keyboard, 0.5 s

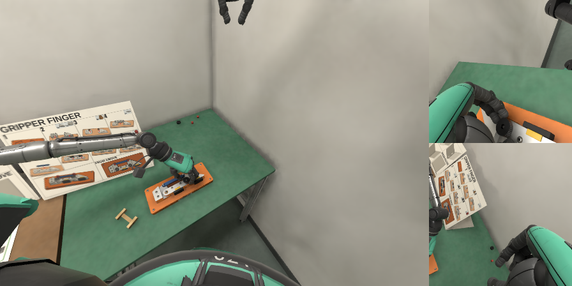R 42 35 404, 0 100 0, -91 0 42, 7, tips 16 31 125, 15 63 125, 6 43 74, -10 40 66, -21 39 59. L -118 513 287, -1 100 0, -99 -1 12, 29, tips 15 -25 124, 23 -69 126, 6 -69 125, -10 -41 65, -22 -40 58. Base. Camera 567, 0 73 69, 100 0 0

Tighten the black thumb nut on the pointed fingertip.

R> x1 L> f1 s1 q38 x1 little 0 1 1
